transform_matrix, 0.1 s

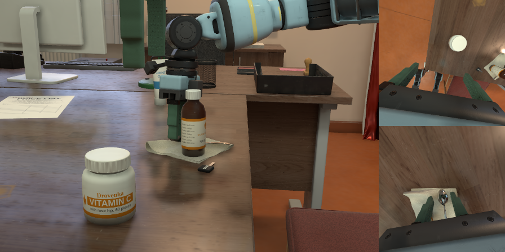R 503 -478 25, 3 12 -99, -27 -96 -12, 41. L 482 -73 236, 0 0 -100, 0 -100 0, 110. Camera 378 409 283, 11 -96 -26, -99 -11 1
right matrix: 0.963 -0.267 0.034 0.503 -0.269 -0.956 0.117 -0.478 0.002 -0.122 -0.993 0.025; gripper: 0.041
left matrix: 1.000 0.001 0.000 0.482 0.001 -1.000 0.000 -0.073 0.000 0.000 -1.000 0.236; gripper: 0.110

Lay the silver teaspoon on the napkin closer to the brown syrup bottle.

right matrix: 0.963 -0.267 0.032 0.505 -0.269 -0.957 0.105 -0.486 0.003 -0.110 -0.994 0.052; gripper: 0.044
left matrix: 1.000 0.000 0.000 0.482 0.000 -1.000 0.000 -0.073 0.000 0.000 -1.000 0.236
